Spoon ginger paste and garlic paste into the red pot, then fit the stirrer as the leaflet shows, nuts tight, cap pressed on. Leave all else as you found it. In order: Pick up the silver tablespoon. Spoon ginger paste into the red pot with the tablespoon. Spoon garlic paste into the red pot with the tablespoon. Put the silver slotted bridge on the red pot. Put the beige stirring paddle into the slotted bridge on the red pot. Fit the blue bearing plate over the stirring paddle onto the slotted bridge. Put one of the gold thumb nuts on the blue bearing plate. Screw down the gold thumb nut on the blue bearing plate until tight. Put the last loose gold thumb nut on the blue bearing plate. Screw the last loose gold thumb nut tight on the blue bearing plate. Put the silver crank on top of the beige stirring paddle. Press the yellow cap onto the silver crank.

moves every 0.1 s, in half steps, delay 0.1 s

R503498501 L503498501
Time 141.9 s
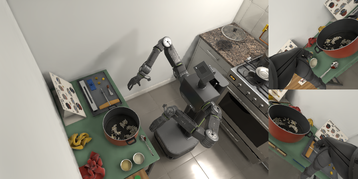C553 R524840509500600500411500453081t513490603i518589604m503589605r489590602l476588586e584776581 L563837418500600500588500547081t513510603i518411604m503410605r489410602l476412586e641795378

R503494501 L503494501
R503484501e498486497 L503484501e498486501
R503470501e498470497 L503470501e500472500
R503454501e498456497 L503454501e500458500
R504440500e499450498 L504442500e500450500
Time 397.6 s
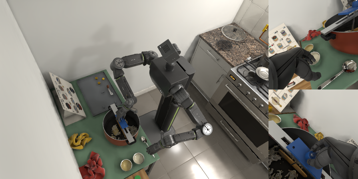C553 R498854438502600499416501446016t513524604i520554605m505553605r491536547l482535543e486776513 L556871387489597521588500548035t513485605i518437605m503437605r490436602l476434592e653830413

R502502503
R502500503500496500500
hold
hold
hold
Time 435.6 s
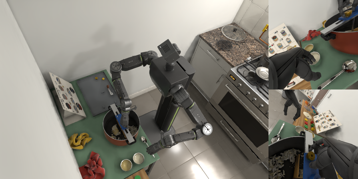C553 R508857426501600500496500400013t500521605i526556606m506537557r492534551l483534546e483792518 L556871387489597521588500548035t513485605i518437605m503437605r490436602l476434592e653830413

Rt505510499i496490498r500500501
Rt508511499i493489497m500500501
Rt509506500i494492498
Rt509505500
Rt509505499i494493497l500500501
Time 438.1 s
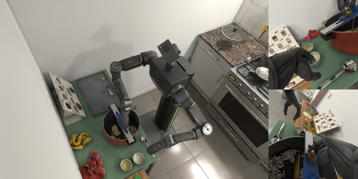C553 R508857426501600500496500400004t501528605i525552606m506537559r492534553l482534548e483792518 L556871387489597521588500548035t513485605i518437605m503437605r490436602l476434592e653830413

Rt510505498
Rt511506498i493492496
Rt511507497i494492496
Rt511509498i494491497
hold
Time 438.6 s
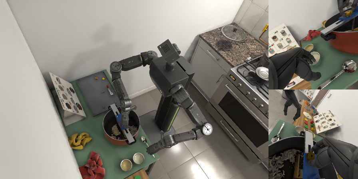C553 R508857426501600500496500400010t508523605i517555606m506537559r492534553l482534548e483792518 L556871387489597521588500548035t513485605i518437605m503437605r490436602l476434592e653830413

Rt505499500i496500500
Rt503497500i498502500
Rt502495500i499504500
Rt499496500i501504500
Rt493499500i507502500
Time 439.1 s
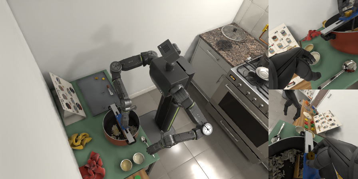C553 R508857426501600500496500400016t514519605i512559606m506537559r492534553l482534548e483792518 L557871387489597521588500548035t513485605i518437605m503437605r490436602l476434592e653830413

Rt486503500i512497500
Rt484507500i514493500
Rt490508499i510492499
Rt499510499i502491499
Rt506511499i495490498
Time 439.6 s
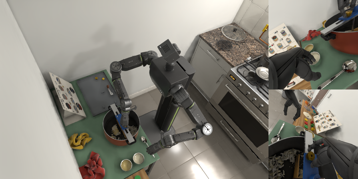C553 R508857426501600500496500400008t497524605i528553606m506537559r492534553l482534548e483792518 L556871387489597521588500548035t513485605i518437605m503437605r490436602l476434592e653830413

Rt509510499i493489497
Rt509506500i494492498
Rt509505500
Rt509505499i494493497
Rt510505499i494493497
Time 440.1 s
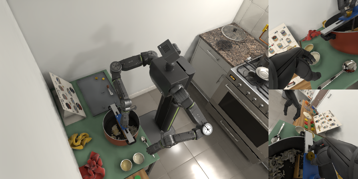C553 R508857426501600500496500400004t501528605i525552606m506537559r492534553l482534548e483792518 L556871387489597521588500548035t513485605i518437605m503437605r490436602l476434592e653830413

Rt511506498i493493497
Rt511507498i493492497
Rt511508497i494491497
Rt510509497i496490497
hold
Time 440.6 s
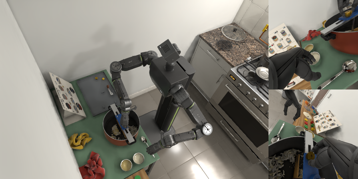C553 R508857426501600500496500400011t509523605i515555606m506537559r492534553l482534548e483792518 L556871387489597521588500548035t513485605i518437605m503437605r490436602l476434592e653830413

Rt504498500i498502500
Rt503496500i499505500
Rt502495500i499505500
Rt496497500i504503500
Rt488501500i510499500
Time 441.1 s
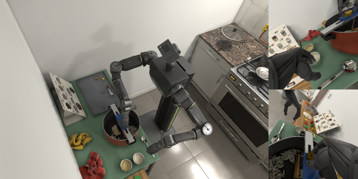C553 R508857426501600500496500400018t514518605i512560606m506537560r492534553l482534548e483792518 L557871387489597521588500548035t513485605i518437605m503437605r490436602l476434592e653830413

Rt484506500i514495500
Rt487508500i513493500
Rt495509500i505492499
Rt504510499i498490498
Rt508511499i493489497
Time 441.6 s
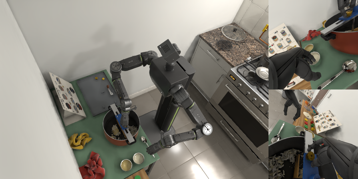C553 R508857426501600500496500400007t497526605i528552606m506537559r492534553l482534548e483792518 L556871387489597521588500548035t513485605i518437605m503437605r490436602l476434592e653830413

Rt510507500
Rt509505500
Ri495493498
Rt510505499i494493498
Rt511506498i493493497
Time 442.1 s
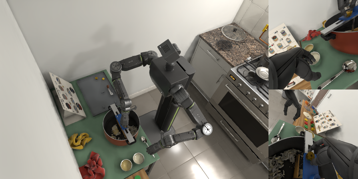C553 R508857426501600500496500400005t501527605i524552606m506537559r492534553l482534548e483792518 L556871387489597521588500548035t513485605i518437605m503437605r490436602l476434592e653830413

Rt511507498i493493497
Rt511508497i493492497
Rt511509497
Ri497490497
Rt505500500i498501500
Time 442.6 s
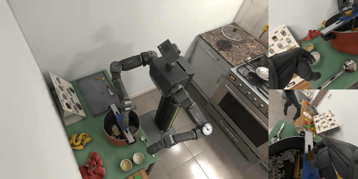C553 R508857426501600500496500400011t510522605i514555606m506537559r492534553l482534548e483792518 L556871387489597521588500548035t513485605i518437605m503437605r490436602l476434592e653830413

R502498503t503497500i498504500
Rt502496500i498505500
Rt499497500i502504500
Rt492500500i508501500
Rt485504500i513497500
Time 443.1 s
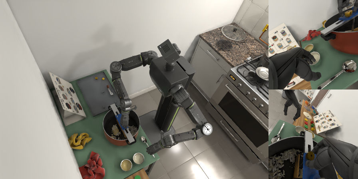C553 R508857426501600500496500400018t513518605i513560606m506537560r492534553l482534548e483792518 L557871387489597521588500548035t513485605i518437605m503437605r490436602l476434592e653830413

Rt485507500i514493500
Rt491508500i508492500
Rt500510499i500491499
Rt507511499i494489498
Rt509511499i494489497
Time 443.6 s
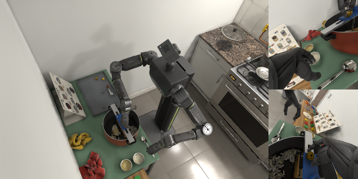C553 R508857426501600500496500400004t498528605i527552606m506537559r492534553l482534548e483792518 L556871387489597521588500548035t513485605i518437605m503437605r490436602l476434592e653830413

Rt509505500i495492498
Ri495492497
Rt509504499i493493497
Rt510505499i493493497
Rt511506498i493492497
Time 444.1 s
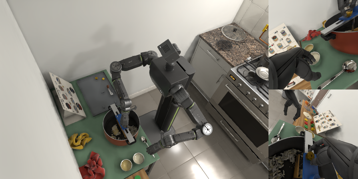C553 R508857426501600500496500400006t502527605i523553606m506537559r492534553l482534548e483792518 L556871387489597521588500548035t513485605i518437605m503437605r490436602l476434592e653830413

Rt511507498i493492497
Rt511508497i494491497
Rt510510497
Ri498490497
Rt503498500i498503500
